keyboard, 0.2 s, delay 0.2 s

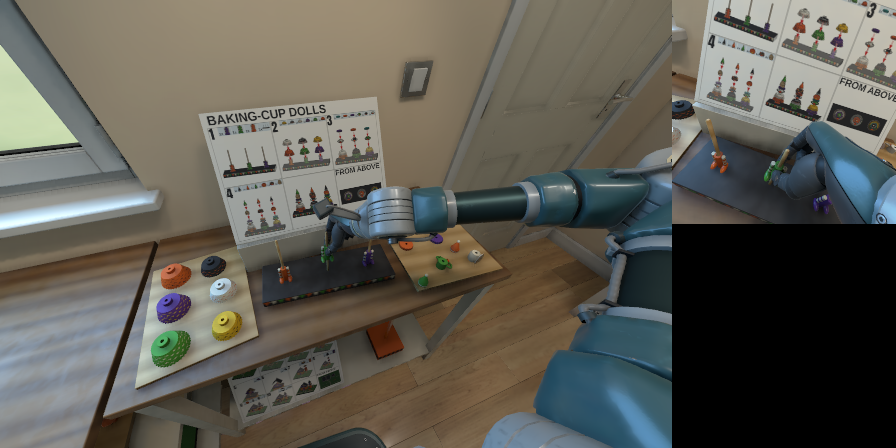R -19 403 352, -36 93 -6, -19 -1 98, 3, tips 16 33 124, 16 57 126, 6 44 66, -10 42 59, -22 41 53. Base. Head -14 43. Camera 1281, 0 68 73, 100 0 0

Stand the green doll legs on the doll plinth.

> f13 s1 x3
